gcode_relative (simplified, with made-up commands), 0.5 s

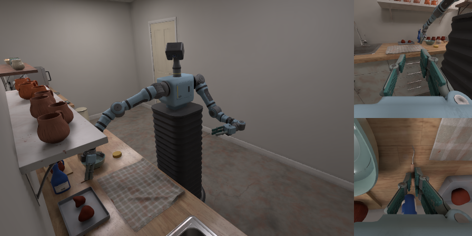R 43 -768 934, 9 -30 -95, 100 1 9, 8. L 390 17 1061, -26 -96 0, -96 26 0, 36. Camera 1102 -954 1678, -70 60 -39, 67 74 -4

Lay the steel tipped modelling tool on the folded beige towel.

T1 G91 G1 X29.1 Y12.0 Z32.8 A6.5 B4.1 C-0.3 S0.3
